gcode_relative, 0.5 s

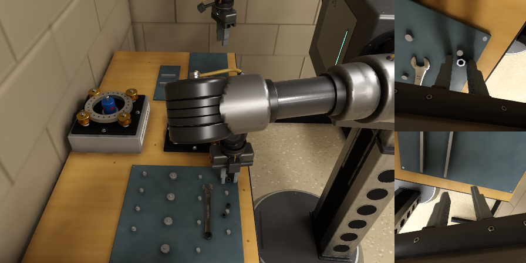R 410 -383 160, 0 0 -100, 50 -87 0, 36. L 362 179 16, 0 0 -100, -98 -21 0, 24. Base. Camera 399 752 727, 7 -73 -68, -100 -10 0

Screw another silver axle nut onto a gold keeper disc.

T2 G91 G1 X0.6 Y-0.4 Z-2.7 A0.0 B0.0 C0.3 S0.3
